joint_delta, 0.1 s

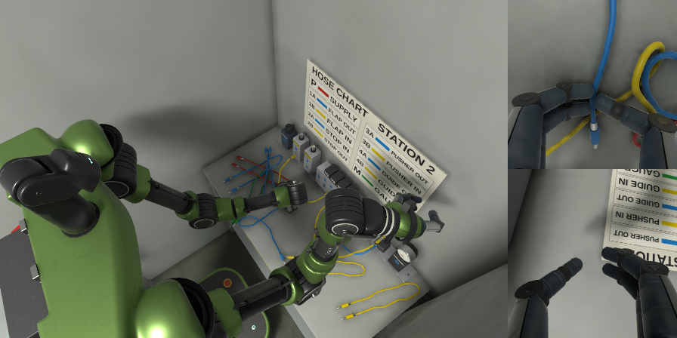R joints 1 42 130 -38 -101 -118, 645 -296 567, 82 0 -57, -15 97 -21, 24, tips 0 -21 145, 12 20 147, -12 20 147. L joints -21 19 72 -38 -105 -74, 546 111 4, -1 0 -100, -1 100 0, 0, tips 0 10 130, 12 -8 132, -12 -8 131. Torso joints 681. Base. Camera 212 -380 1277, 22 48 -85, 83 -54 -10

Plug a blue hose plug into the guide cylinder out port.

R500500500500500500501t500500500i500500500m500500500 L500499517497488489499t500492495i500507496m500506497 B500500500
